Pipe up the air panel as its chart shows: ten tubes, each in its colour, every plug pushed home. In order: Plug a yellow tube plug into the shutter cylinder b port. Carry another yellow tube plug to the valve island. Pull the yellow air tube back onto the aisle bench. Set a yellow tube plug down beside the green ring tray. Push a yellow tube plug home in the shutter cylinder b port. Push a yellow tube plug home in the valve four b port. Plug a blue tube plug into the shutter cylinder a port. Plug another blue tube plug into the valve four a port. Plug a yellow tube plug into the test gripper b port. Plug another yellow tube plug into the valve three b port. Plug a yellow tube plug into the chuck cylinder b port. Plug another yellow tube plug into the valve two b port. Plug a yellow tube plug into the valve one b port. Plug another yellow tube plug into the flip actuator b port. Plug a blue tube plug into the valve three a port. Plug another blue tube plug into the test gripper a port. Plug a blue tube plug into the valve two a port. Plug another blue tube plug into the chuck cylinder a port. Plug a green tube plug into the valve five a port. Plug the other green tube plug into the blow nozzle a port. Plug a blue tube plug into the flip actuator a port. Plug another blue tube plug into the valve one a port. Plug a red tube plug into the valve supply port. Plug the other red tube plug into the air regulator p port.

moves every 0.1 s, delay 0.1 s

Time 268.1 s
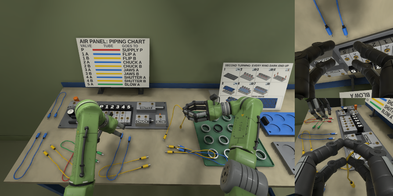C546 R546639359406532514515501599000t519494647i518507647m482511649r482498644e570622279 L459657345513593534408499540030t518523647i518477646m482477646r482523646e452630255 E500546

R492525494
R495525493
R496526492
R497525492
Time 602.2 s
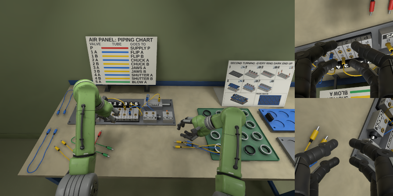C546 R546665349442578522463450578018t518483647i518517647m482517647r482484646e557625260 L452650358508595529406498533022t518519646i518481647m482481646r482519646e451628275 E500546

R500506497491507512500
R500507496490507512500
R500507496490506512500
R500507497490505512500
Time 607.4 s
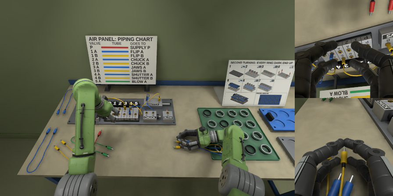C546 R545682346406535505506501600000t518495647i518506648m482512647r482487647e570627278 L452649358508595529406498533022t518519646i518481647m482481646r482519646e451627275 E500546

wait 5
R499501498
R499500498
hold
R499498498
R499497498
R499496498
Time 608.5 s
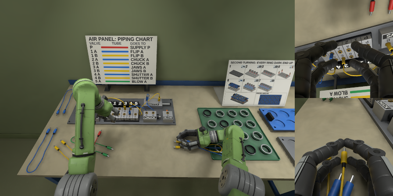C546 R544681345406535505506501600000t518495647i518506648m482512647r482487647e570626278 L451649358508595529406498533022t518519646i518481647m482481646r482519646e451627274 E500546

R500494498499500501500
R500492499
R500489499500500502500
R500486498501500503500
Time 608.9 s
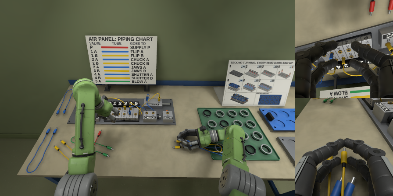C546 R544679345406534505506502600000t518495647i518506648m482512647r482487647e570625277 L451649358508595529406498533022t518519646i518481647m482481646r482519646e451627274 E500546

R500483498501500504500
R498482499500500505500
R497480500500501507500
R496477500501502508500
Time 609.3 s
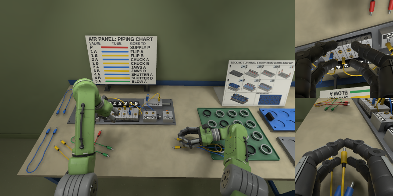C546 R544673345405529505506502600000t518495647i518506648m482512647r482487647e570623277 L451649358508595529406498533022t518519646i518481647m482481646r482519646e451627274 E500546

R495475500501503509500
R494474501502503510500
R493474502502504512500
R492473502502505513500
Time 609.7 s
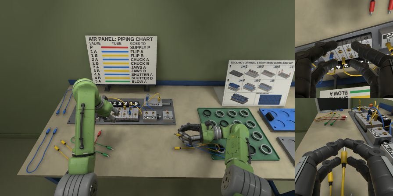C546 R543662346402517510510501599000t518495647i518506648m482512647r482487647e569621275 L451649358508595529406498533022t518519646i518481647m482481646r482519646e451627274 E500546

R491472501502505514500
R490472501503505515500
R490471501503504515500
R491469501503504515500
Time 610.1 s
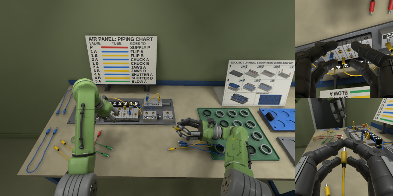C546 R539650347401498517517501599000t518495647i518506648m482512647r482487647e567620272 L451649358508595529406498533022t518519646i518481647m482481646r482519646e451627274 E500546

R492468501503503514500
R492468501504503513500
R492468500504502513500
R492469500504502513500
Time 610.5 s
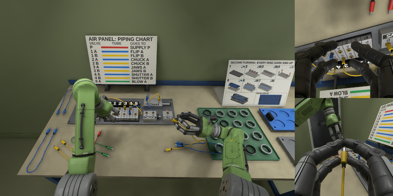C546 R536637348405478521522500598000t518495647i518506648m482512647r482487647e564619269 L452649358508595529406498533022t518519646i518481647m482481646r482519646e451627274 E500546

R493469500504502512500
R493469501505502512500
R493471500505502512500
R494472500504502511500
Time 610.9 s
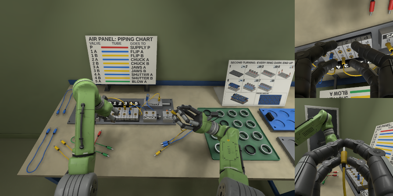C546 R533621349412459522525498597000t518495647i518506648m482512647r482487647e561619266 L452649358508595529406498533022t518519646i518481647m482481646r482519646e451627275 E500546

R495473500504502510500
R495473500504502510500
R495475500504501509500
R495476499504501508500
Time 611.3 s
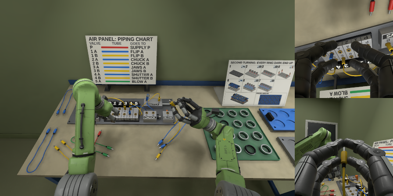C546 R532611349418447522528497596000t518495647i518506648m482512647r482487647e559618264 L452649358508595529406498533022t518519646i518481647m482481646r482519646e451627275 E500546

R496478499504501507500
R497481499503501507500
R497484499502501506500
R497486499502501505500
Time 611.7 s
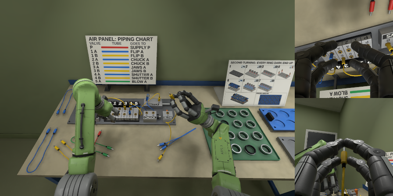C546 R531602349424438520530495595000t518495647i518506648m482512647r482487647e557623262 L452649358508595529406498533022t518519646i518481647m482481646r482519646e451627275 E500546

R498490498501501504500
R499493498501500503500
R499494498
R500495499501500501500
